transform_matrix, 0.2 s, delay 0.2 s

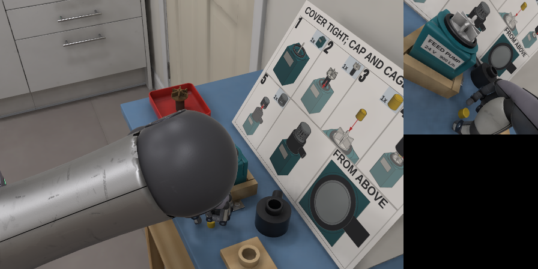R 426 -44 15, 0 0 -100, 92 -39 0, 19, tips 13 17 105, 13 61 105, 5 36 62, -8 34 56. Base. Camera 218 -509 649, 29 70 -65, 92 -38 0
matrix: 0.392 0.920 0.000 0.426 0.920 -0.392 -0.004 -0.044 -0.004 0.001 -1.000 0.015; gripper: 0.019; thumb: 0.013 0.017 0.105; index: 0.013 0.061 0.105; middle: 0.005 0.036 0.062; ring: -0.008 0.034 0.056
base: 0.000 0.000 0.000

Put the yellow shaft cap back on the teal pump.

matrix: 0.392 0.920 0.001 0.426 0.920 -0.392 -0.006 -0.047 -0.005 0.003 -1.000 0.014; index: 0.013 0.062 0.105
